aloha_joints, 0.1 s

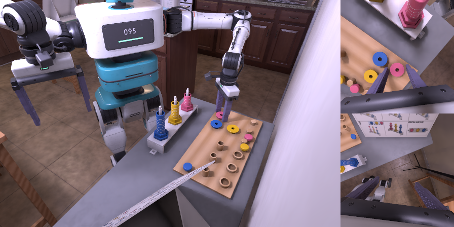R joints -27 127 40 111 -57 85 -140, 393 -299 247, 0 0 -100, 0 -100 0, 128. L joints 91 65 -104 114 85 -78 -55, 403 304 26, 0 0 -100, -97 26 0, 62. Torso joints 377. Base. Camera 960 -245 626, -69 36 -62, 46 89 0
[1.595, 1.139, -1.824, 1.995, 1.484, -1.354, -0.969, 0.48, -0.471, 2.220, 0.700, 1.930, -0.994, 1.484, -2.436, 1.00, 0.377, 0.000, 0.000, 0.000]

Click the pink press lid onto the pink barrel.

[1.595, 1.141, -1.823, 1.998, 1.481, -1.352, -0.968, 0.30, -0.471, 2.220, 0.700, 1.930, -0.994, 1.484, -2.436, 1.00, 0.377, 0.000, 0.000, 0.000]
